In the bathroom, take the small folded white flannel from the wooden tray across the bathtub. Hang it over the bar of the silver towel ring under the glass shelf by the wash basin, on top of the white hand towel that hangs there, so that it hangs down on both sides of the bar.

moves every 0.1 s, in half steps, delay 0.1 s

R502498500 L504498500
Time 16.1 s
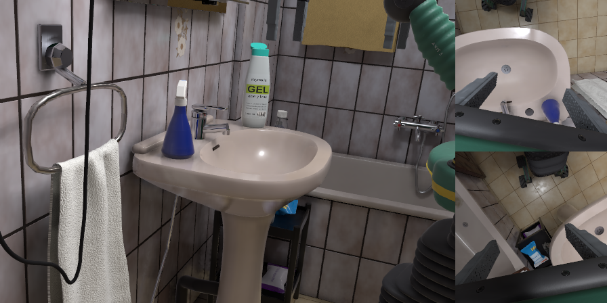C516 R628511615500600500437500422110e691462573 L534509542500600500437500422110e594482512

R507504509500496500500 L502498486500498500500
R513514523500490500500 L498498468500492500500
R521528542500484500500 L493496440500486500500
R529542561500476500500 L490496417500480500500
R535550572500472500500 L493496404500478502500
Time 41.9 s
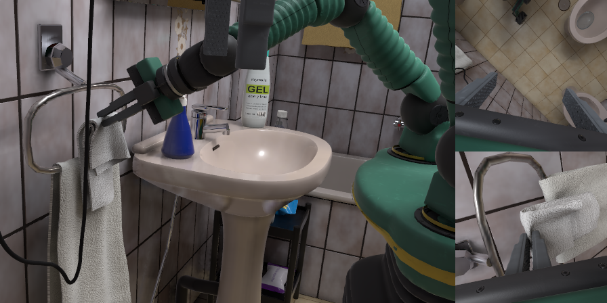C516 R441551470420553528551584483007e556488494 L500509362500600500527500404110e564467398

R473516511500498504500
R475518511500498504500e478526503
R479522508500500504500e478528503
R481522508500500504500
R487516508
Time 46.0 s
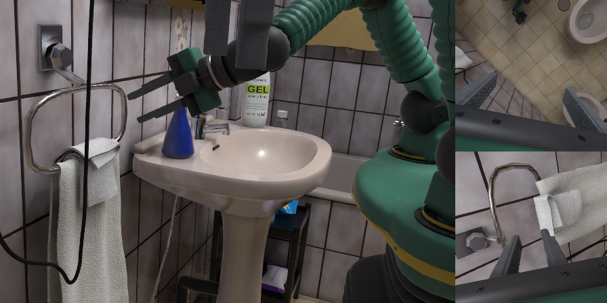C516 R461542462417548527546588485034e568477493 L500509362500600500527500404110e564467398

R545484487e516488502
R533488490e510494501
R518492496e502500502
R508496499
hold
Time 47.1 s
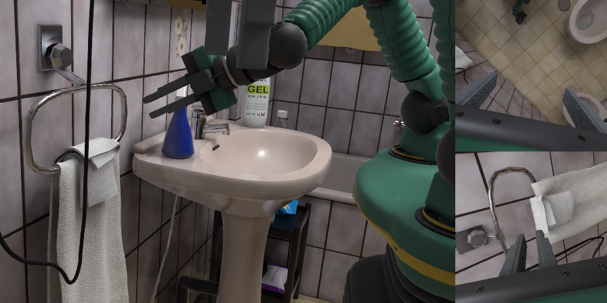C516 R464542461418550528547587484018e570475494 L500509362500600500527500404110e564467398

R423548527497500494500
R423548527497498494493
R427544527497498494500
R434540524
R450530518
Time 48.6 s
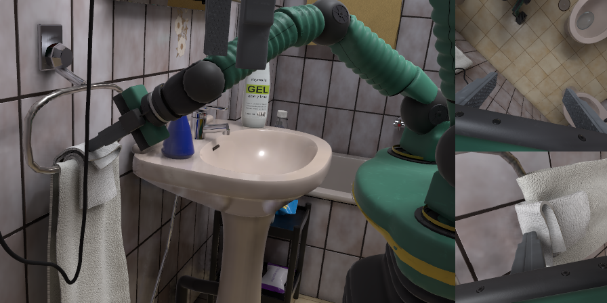C516 R437565470422556527553583482000e549497494 L500509362500600500527500404110e564467398

hold
hold
R496498502
R493498505
R493498505
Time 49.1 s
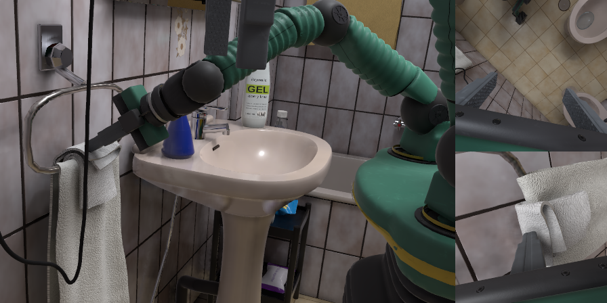C516 R436565470422556527553583482000e549497494 L500509362500600500527500404110e564467398

R493498505
R491498507
R489498507
R489498507
R493498505
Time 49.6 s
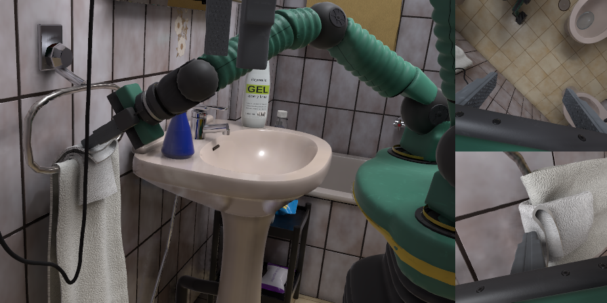C516 R434564471422556527553583482000e548499494 L500509362500600500527500404110e564467398

R496488504
R500476502
R504468502
R510464499500500500510
R537458490500500502509
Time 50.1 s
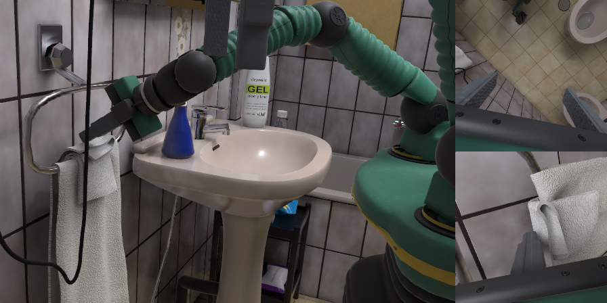C516 R433560471422556527553583482000e548498495 L500509362500600500527500404110e564467398

R566454480500500502516
R586452474
R591452471500500498514
R591454471e551450502
R589456472500502498505e549456502
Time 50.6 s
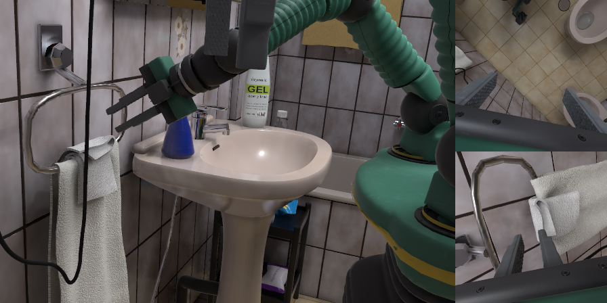C516 R453548464421555526553583482026e562481495 L500509362500600500527500404110e564467398

R580462477e544464499
R566466480500500500503e538472498
R551474484
R537480490
R520488496
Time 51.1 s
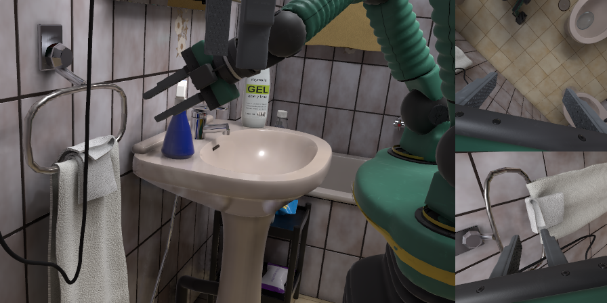C516 R468541459421555526552583483034e571475496 L500509362500600500527500404110e564467398

hold
hold
hold
hold
hold
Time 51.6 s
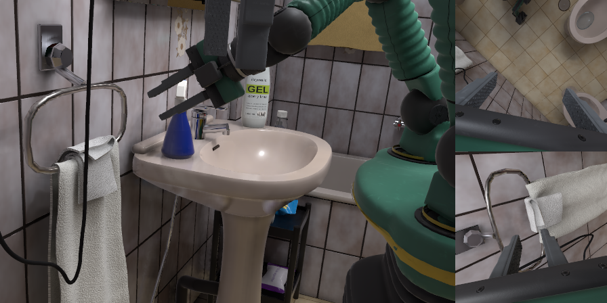C516 R469540459421556526553583482034e572474495 L500509362500600500527500404110e564467398

hold
hold
hold
hold
hold
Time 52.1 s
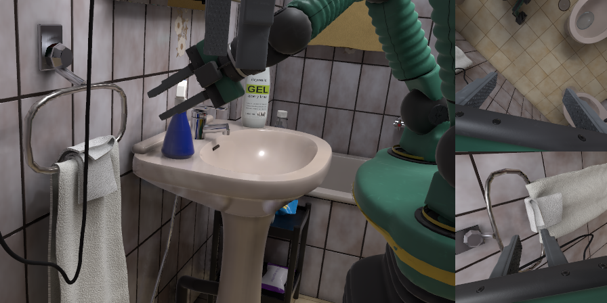C516 R469540459421556526553583482034e572474495 L500509362500600500527500404110e564467398

done
